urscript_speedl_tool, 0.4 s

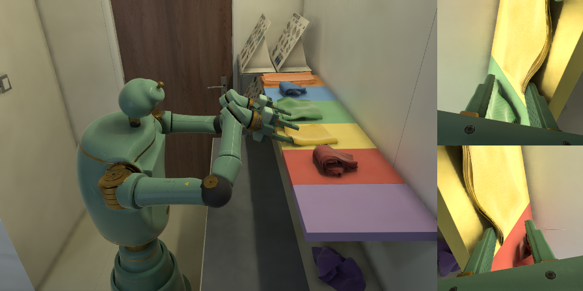R 230 499 963, 93 36 -2, 36 -93 0, 41. L 228 498 1079, 94 35 -2, -35 94 1, 42. Base. Camera 1767, -2 49 87, 100 3 0

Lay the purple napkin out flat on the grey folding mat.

speedl(in_tool([0.001, -0.013, -0.050, 0.14, 0.01, 0.01]), a=5) # right
rq_move(158) # right
speedl(in_tool([0.002, 0.013, -0.049, -0.17, 0.01, 0.00]), a=5) # left
rq_move(157) # left
set_base([0.000, 0.000, 0.000])
